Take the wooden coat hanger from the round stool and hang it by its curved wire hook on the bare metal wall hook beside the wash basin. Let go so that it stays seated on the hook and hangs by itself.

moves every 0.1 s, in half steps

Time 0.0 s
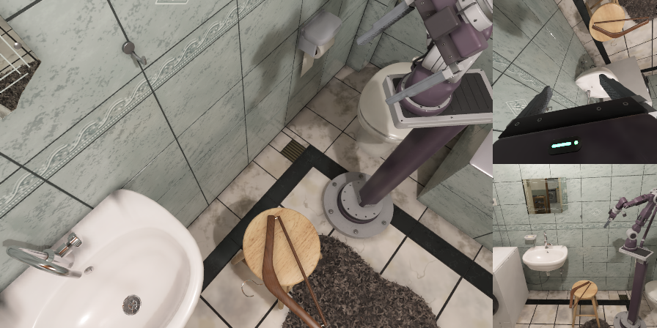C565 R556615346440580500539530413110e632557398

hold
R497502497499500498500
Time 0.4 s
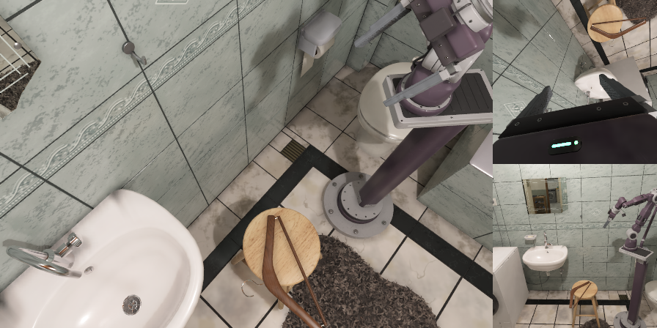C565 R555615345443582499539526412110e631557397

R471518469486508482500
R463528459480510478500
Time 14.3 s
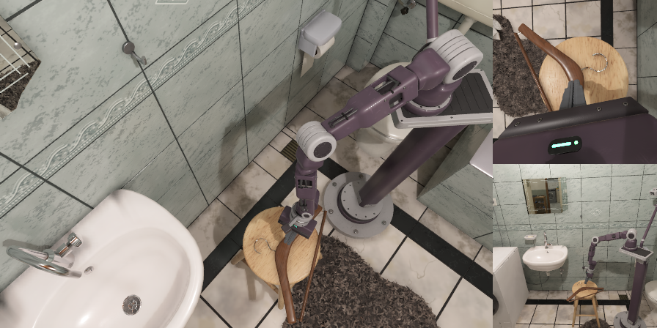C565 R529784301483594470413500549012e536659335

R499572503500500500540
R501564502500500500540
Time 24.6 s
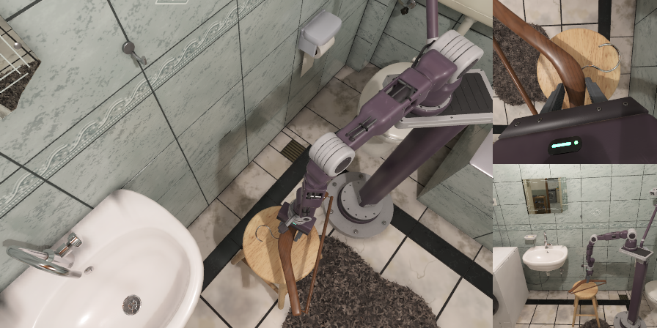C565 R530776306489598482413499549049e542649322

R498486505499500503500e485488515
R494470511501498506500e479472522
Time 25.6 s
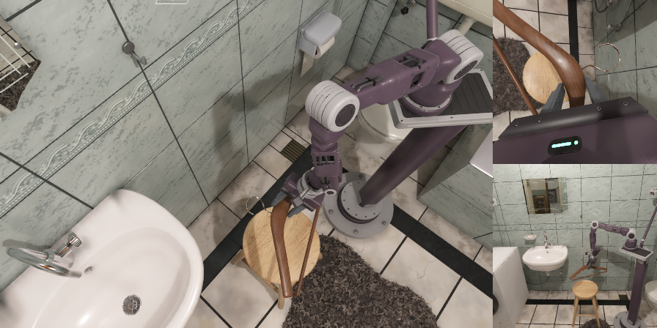C565 R521737319459591490419469549049e536618330

R470392526507508527500
R469392524506508528500
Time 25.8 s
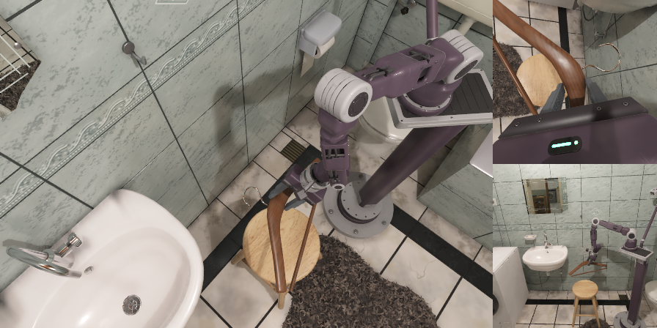C565 R518726322450587493423460551049e539610330

R466390523506510530500
R465390524507512532500e543430493
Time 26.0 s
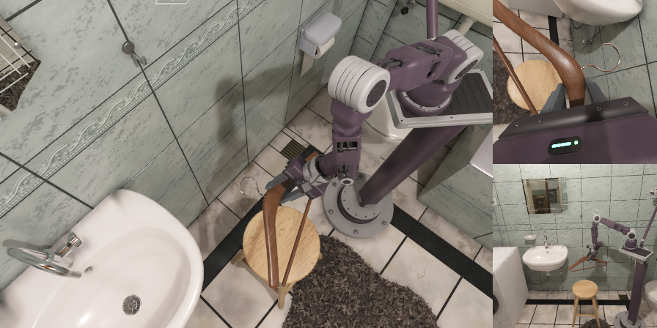C565 R515714324442581497430452552049e543601329

R462390523507512532500e543434494
R461388521507514532500e544436496
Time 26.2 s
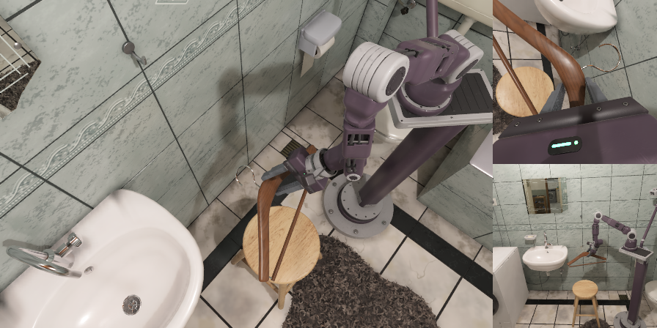C565 R511703326433575501437443553049e547594329

R459390520507514532500e547442497
R455388522508516534500e545448498
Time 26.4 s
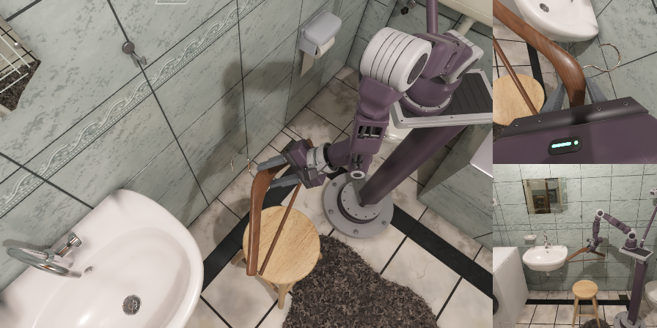C565 R507692329426567507447435555049e552588329

R452390521511516535500e540458498
R450396521511518535500e532468499
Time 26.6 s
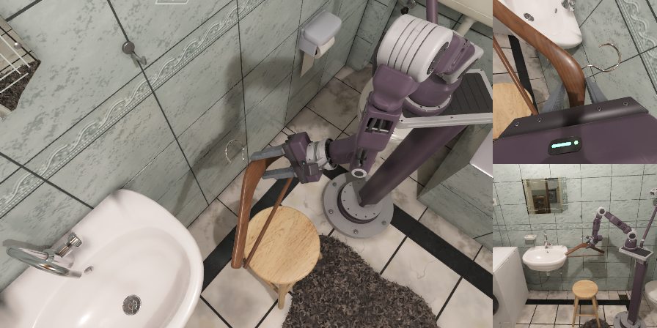C565 R502681331419557514458428555049e556583329

R448400525512518534500
R446406526512518534500
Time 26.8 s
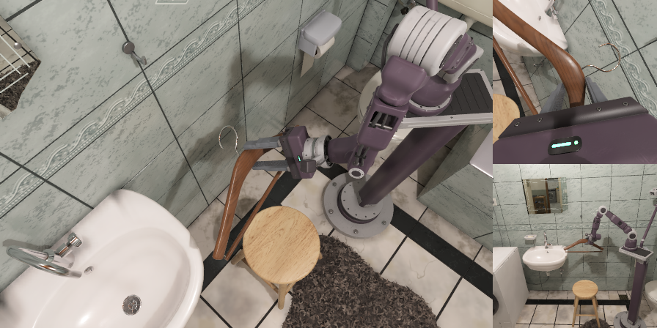C565 R497671334415547521470421554049e559580330

R442414527514518533500
R440424528516516532500
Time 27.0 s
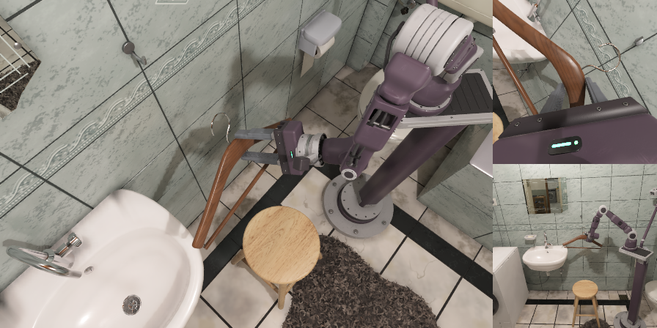C565 R491663336412537529482416551049e560579329

R437436531520516531500
R435448537523516529500
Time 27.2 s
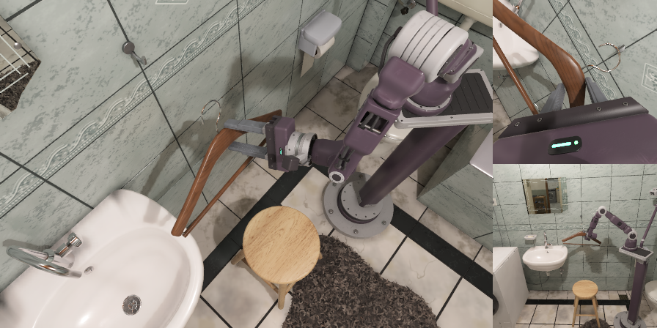C565 R485657340410525537494411545049e560581328

R432464540526514524500
R429480543528512520500
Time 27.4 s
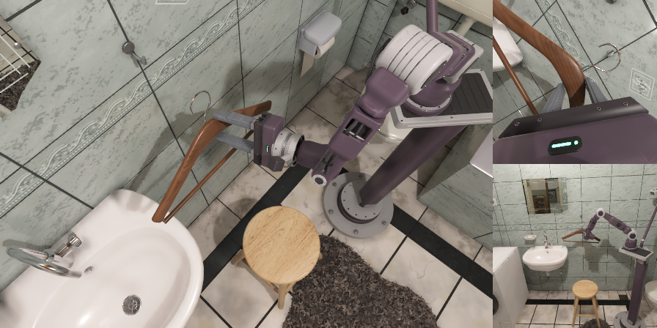C565 R478653344411514543503407537049e557585326

R432494545529510516500
R439506541527508512500
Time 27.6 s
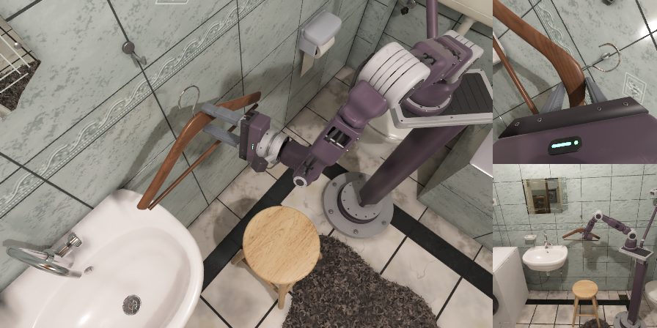C565 R471653349412505548510404527049e552592325

R455512532520506507500
R469512524515504504500
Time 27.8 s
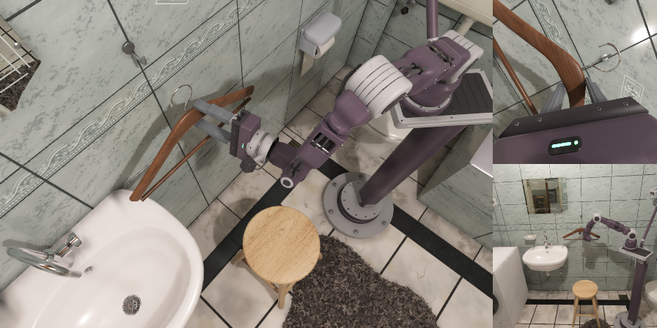C565 R467654352413499550512403520049e549598324

R483508512
hold
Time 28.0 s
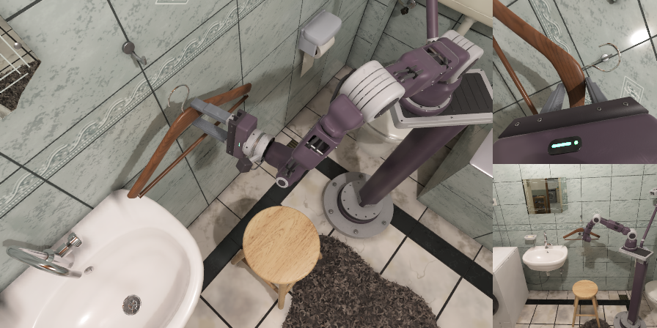C565 R465655353414498550513402518049e547600324

hold
hold
R495492504
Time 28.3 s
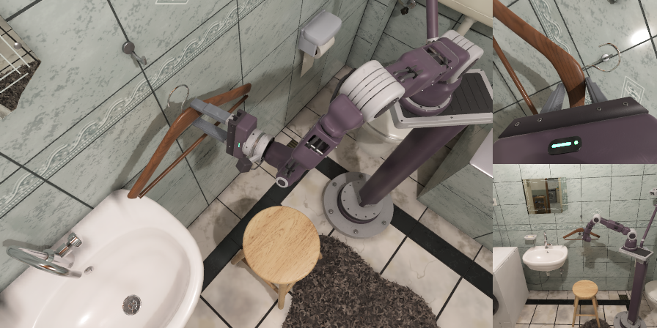C565 R465655353413498550513402518049e547600324

R488484512
R478472520
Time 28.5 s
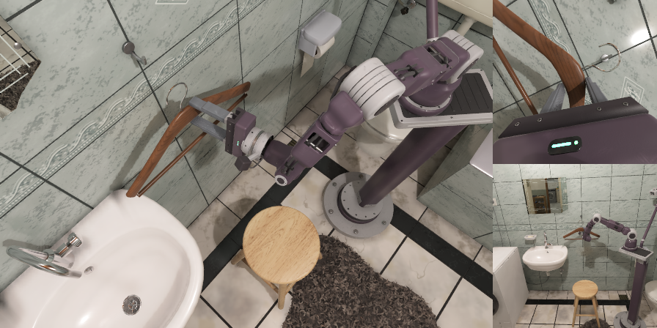C565 R464654354413498550513402518049e547599325

R469462529
R459458537502500499500
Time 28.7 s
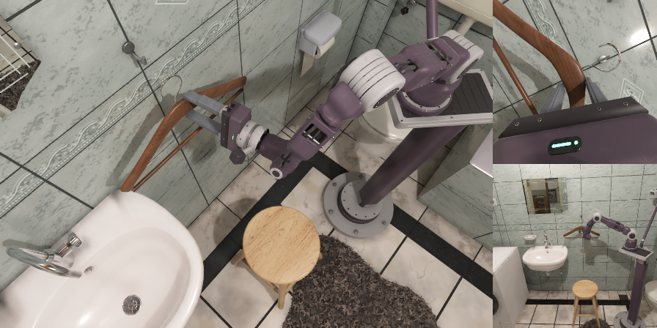C565 R461650357413498550513402518049e547597328

R454458544
R451470543
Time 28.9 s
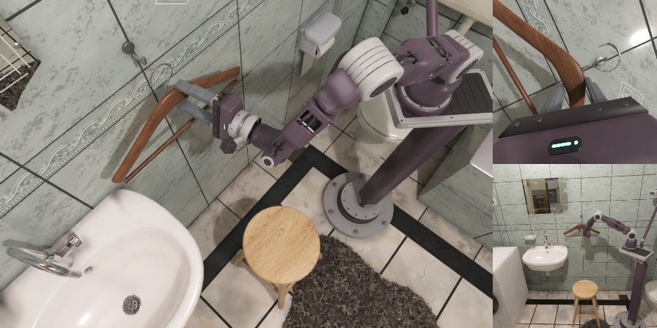C565 R457646361414498550512402517049e546595331

R454482539
R462492534e480506528
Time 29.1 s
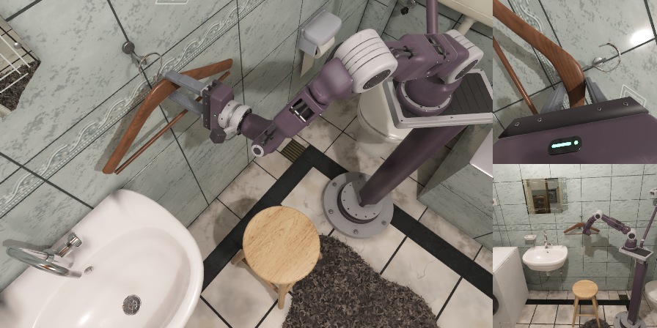C565 R452644365414498550512402517049e544594335

R471498528e482508525
R471500523
